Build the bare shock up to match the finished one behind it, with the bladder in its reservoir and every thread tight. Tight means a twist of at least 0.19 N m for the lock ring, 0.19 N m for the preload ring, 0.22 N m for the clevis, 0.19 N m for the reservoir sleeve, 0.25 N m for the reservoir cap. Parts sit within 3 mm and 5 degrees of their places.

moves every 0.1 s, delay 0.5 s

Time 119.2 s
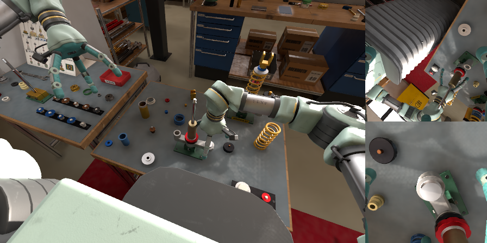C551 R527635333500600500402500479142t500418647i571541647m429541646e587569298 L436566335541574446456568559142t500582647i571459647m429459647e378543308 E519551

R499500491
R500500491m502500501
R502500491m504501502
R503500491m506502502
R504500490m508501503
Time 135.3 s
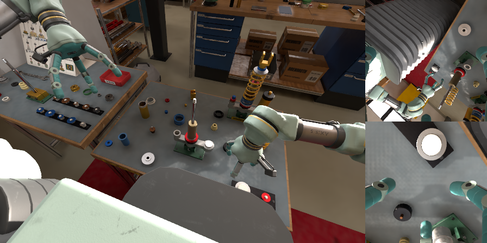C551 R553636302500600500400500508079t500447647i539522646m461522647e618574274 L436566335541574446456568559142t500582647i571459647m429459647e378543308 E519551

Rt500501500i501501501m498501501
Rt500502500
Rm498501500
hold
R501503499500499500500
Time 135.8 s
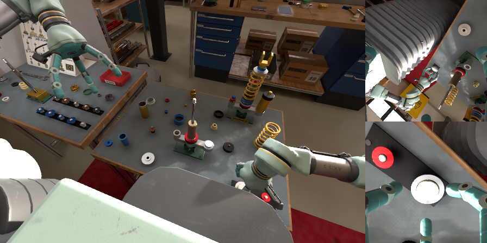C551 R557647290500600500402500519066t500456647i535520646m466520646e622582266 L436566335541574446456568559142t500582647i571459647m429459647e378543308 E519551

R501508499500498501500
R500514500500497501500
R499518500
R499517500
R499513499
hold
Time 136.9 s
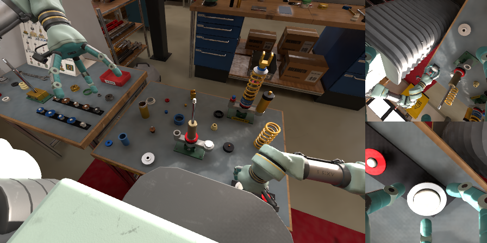C551 R557653290500600500401500517066t500459647i535520647m464521647e621585265 L436566335541574446456568559142t500582647i571459647m429459647e378543308 E519551

hold
hold
R501501498
hold
hold
Rt500505500i495497500m504498500
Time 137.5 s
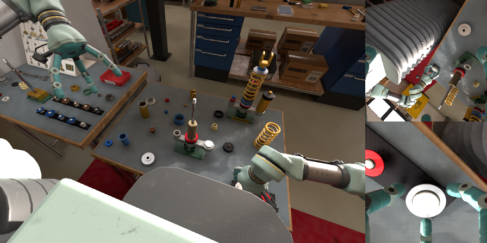C551 R557653289500600500401500517066t500459647i535520647m464521647e622586264 L436566335541574446456568559142t500582647i571459647m429459647e378543308 E519551

hold
Rt500505500i495497500m504497500
Rt500501500i499499500m501499500
Rt500503499i497498499m503498499
Ri497498499m503498499
R500499499
R500497498
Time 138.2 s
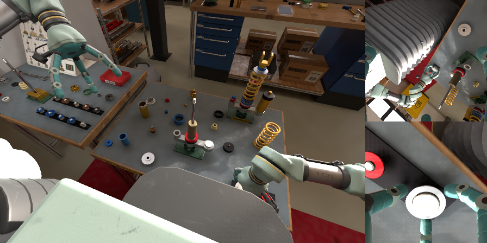C551 R557654289500600500401500517058t500463647i531518647m467519647e622586264 L436566335541574446456568559142t500582647i571459647m429459647e378543308 E519551

R500493498
R501491498
R500487500
R498482504
R492477511
R485472521
R480471529
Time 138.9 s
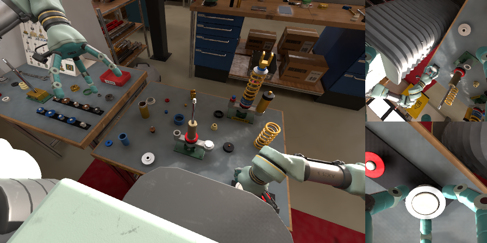C551 R557652289500600500401500517055t500465646i530517646m469518646e622585264 L436566335541574446456568559142t500582647i571459647m429459647e378543308 E519551

R475472533e476479537
R473474536
R472476537
R471478539
R471480540
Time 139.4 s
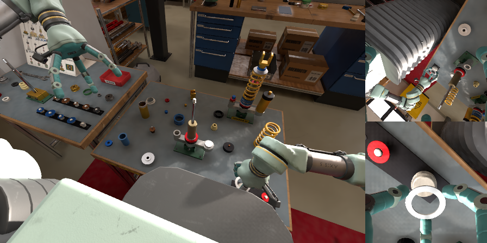C551 R553643294500600500401500517055t500465646i530517646m469518646e619580271 L436566335541574446456568559142t500582647i571459647m429459647e378543308 E519551

R469483541
R468486541
R467490540
R469495539
R472502535
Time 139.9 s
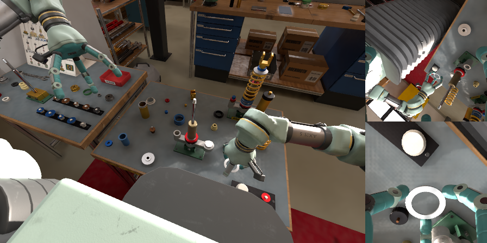C551 R543634309500600500402500517055t500465646i530517646m469518646e608574284 L436566335541574446456568559142t500582647i571459647m429459647e378543308 E519551

R478508530
R485513521
R492514513
R497512506
hold
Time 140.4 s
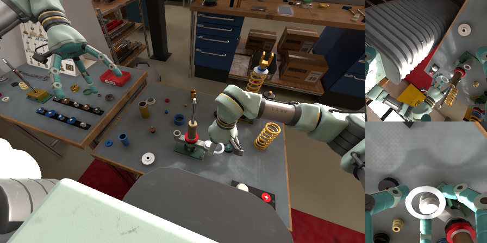C551 R532630323500600499401500517055t500465646i530517646m469518646e597571293 L436566335541574446456568559142t500582647i571459647m429459647e378543308 E519551

R501504500501500500500
hold
hold
hold
R501505498
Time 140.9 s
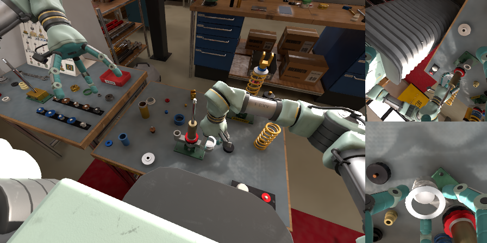C551 R527634331500600500401500517054t500465646i530517646m469518646e588573297 L436566335541574446456568559142t500582647i571459647m429459647e378543308 E519551

R501510498
R501514498
R501514498
R500512498
R500510498
hold
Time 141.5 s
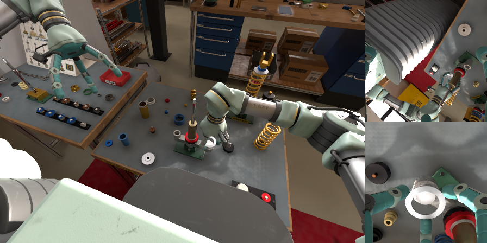C551 R527635331500600500401500517054t500465646i530517646m469518646e588573297 L436566335541574446456568559142t500582647i571459647m429459647e378543308 E519551

R501504499
hold
hold
hold
Rm502499500
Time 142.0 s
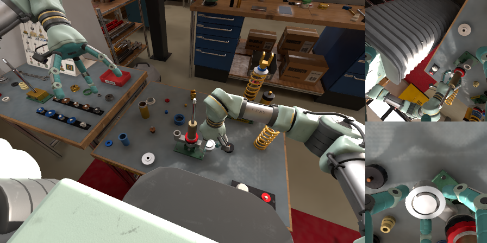C551 R527640330500600500402500517054t500465646i530517646m469518646e588576296 L436566335541574446456568559142t500582647i571459647m429459647e378543308 E519551

Rt500501500i499500500m501500500
R500501499t500499500i501500500m499500500
Rt500498500i502501500m498501500
Rt500496500i503502500m497502500
Rt500496500i504502500m497502500
Ri504503500
Rt500498500i503502500
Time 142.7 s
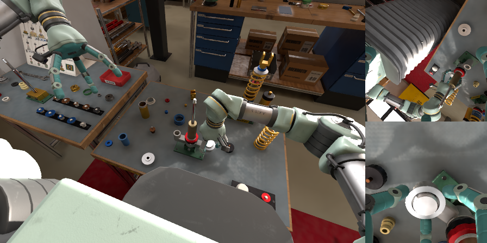C551 R527640331500600500402500517055t500465646i530517647m469518646e588577296 L436566335541574446456568559142t500582647i571459647m429459647e378543308 E519551

hold
hold
R500499499
R501494499
R501487498501500501500
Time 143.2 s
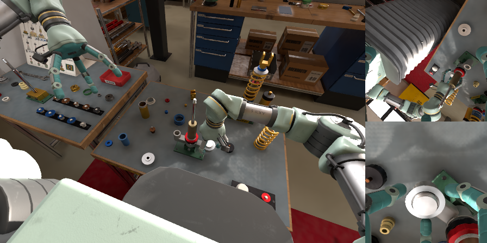C551 R527640331500600500402500517064t500460646i534520647m465520646e588577296 L436566335541574446456568559142t500582647i571459647m429459647e378543308 E519551

R502480498501499504500
R503475498501498508500
R506474498502497513500
R509475499503496518500
R513478499503495522500
R517480499503495524500
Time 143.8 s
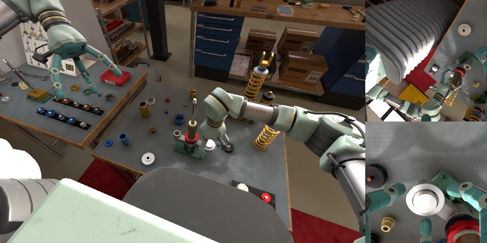C551 R527638331499600501401499517065t500459646i535520647m465520646e588576296 L436566335541574446456568559142t500582647i571459647m429459647e378543308 E519551

R521483499502494524500
R524486499502494524500
R526491499502494524500
R528496499502495525500
R528504499502495524500
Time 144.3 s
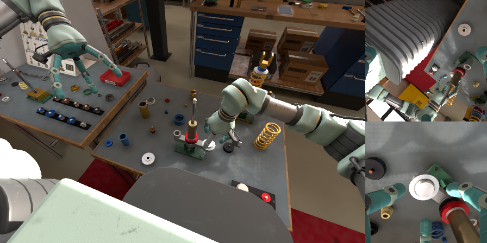C551 R529628331476597503404476512066t500459646i535520647m465520646e601577289 L436566335541574446456568559142t500582647i571459647m429459647e378543308 E519551

R526510499501495522500
R519514499501496518500
R513514500501497514500
hold
hold
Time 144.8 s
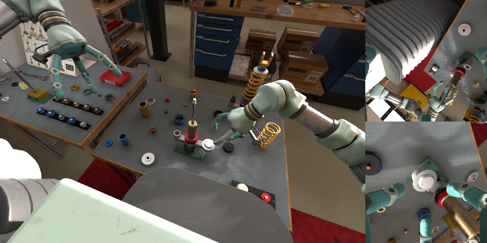C551 R538624331447585502416447504066t500459646i535520647m465520646e613585275 L436566335541574446456568559142t500582647i571459647m429459647e378543308 E519551

R501502499500500502500
hold
hold
hold
Rt500510500i509505500m491505500
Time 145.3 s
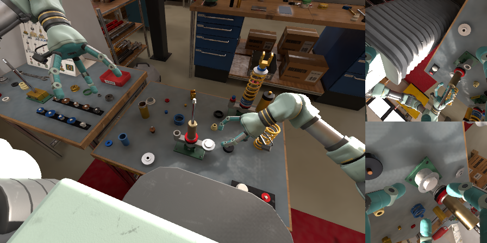C551 R542627331433574501426433500066t500459646i535520647m465520646e615591269 L436566335541574446456568559142t500582647i571459647m429459647e378543308 E519551

Rt500507503
Rt500514499i507504500
Rt500523492m497502500
Rt500524489
Rt500523487
Rt500518489
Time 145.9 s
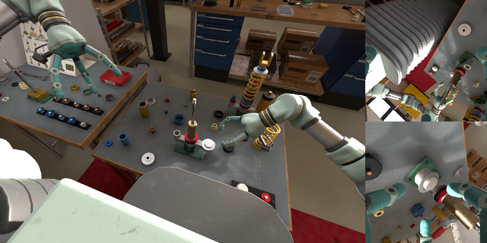C551 R542627331432573501427432500068t500464646i539522647m461522647e616591268 L436566335541574446456568559142t500582647i571459647m429459647e378543308 E519551

Rt500515490
Rt500513491
Rt500512491
Rt500511492
Rt500512486
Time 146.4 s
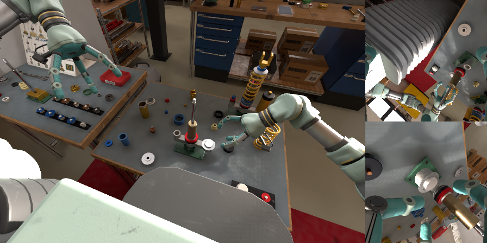C551 R542627331432573501427432500054t500495635i543525647m456525647e616591268 L436566335541574446456568559142t500582647i571459647m429459647e378543308 E519551

Rt500512485
Rt500509488
R500502498t500505492
R496505499t500502495
R490510499t500501496
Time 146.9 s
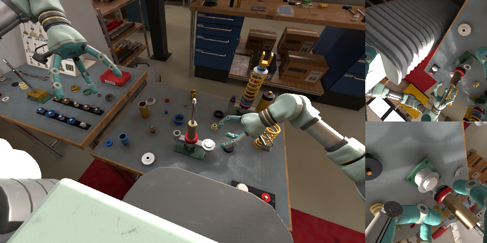C551 R542627331432573501427432500062t500516621i543525647m456525647e616591268 L436566335541574446456568559142t500582647i571459647m429459647e378543308 E519551

R480520500t500500496
R474529499t500500496
R474535499
R478535498
R487530498
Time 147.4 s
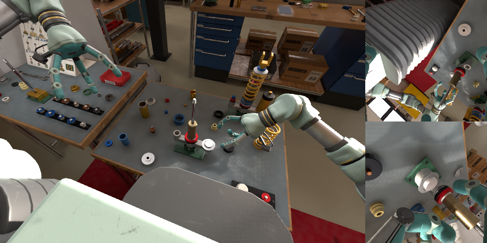C551 R542628331432573501427432500070t500527604i543525647m456525647e615592268 L436566335541574446456568559142t500582647i571459647m429459647e378543308 E519551

R494524498500500499500t500500501
R499516499
Rt500501502
Rt500501502
hold
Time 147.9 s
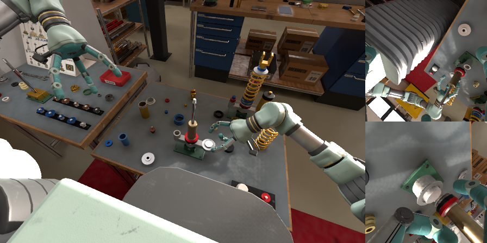C551 R533639331432573500427432500070t500527600i544525647m456525647e609599270 L436566335541574446456568559142t500582647i571459647m429459647e378543308 E519551

hold
hold
R501499499
hold
hold
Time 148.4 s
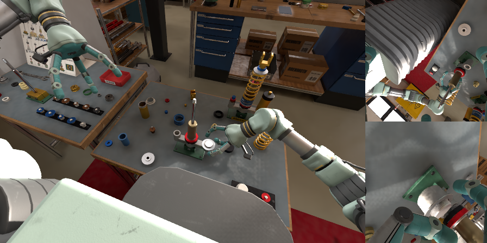C551 R532644331432574500426432500070t500529603i544525647m456525647e608600270 L436566335541574446456568559142t500582647i571459647m429459647e378543308 E519551

hold
R500500499
hold
hold
Ri491495500m509495500
Ri489494500m511494500
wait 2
Ri496498500m504498500
